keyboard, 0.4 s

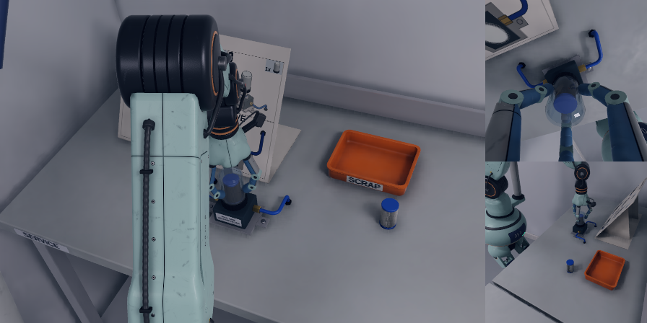R -102 816 759, 0 100 0, 22 0 -98, 44, tips 0 -31 146, 26 15 146, -25 15 146. Base. Camera 917, -7 70 71, 100 10 0

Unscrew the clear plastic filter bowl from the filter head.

> s1 q8 x15
